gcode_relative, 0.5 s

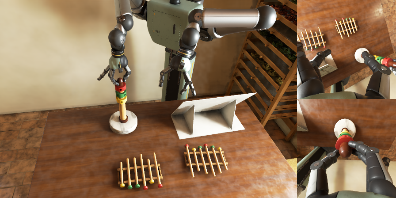R 580 11 339, 3 0 -100, 80 -60 3, 27, tips 0 -24 144, 23 14 147, 0 20 146, -23 100 132. L 537 295 403, 50 0 -87, 33 -92 19, 81, tips 0 51 145, 23 -102 129, 0 -48 146, -23 -103 129. Base. Camera 1223 644 1036, -60 -42 -68, -59 81 2

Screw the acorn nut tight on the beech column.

T1 G91 G1 X-1.2 Y3.0 Z-0.5 A0.4 B-0.1 C-27.6 S9.5
T1 M100 (thumb) 0.0 10.2 -4.7
T1 M100 (index) 0.0 -7.5 -3.0
T1 M100 (middle) 0.0 -9.0 -3.6
T1 M100 (ring) 0.0 -13.0 8.3
T2 G91 G1 X0.0 Y0.0 Z0.0 A0.0 B0.0 C0.0 S81.5
